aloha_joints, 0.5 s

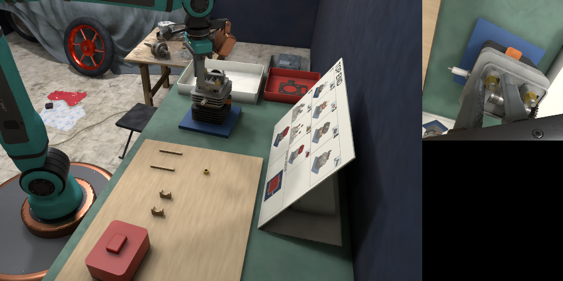R joints -5 -6 106 0 80 -10, 597 46 959, 0 0 -100, -25 97 0, 21. Camera 543 -861 1442, 8 77 -63, 100 -10 0
[-0.085, -0.096, 1.843, 0.001, 1.393, -0.172, 0.19]

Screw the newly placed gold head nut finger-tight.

[-0.085, -0.096, 1.843, -0.002, 1.393, -1.418, 0.19]
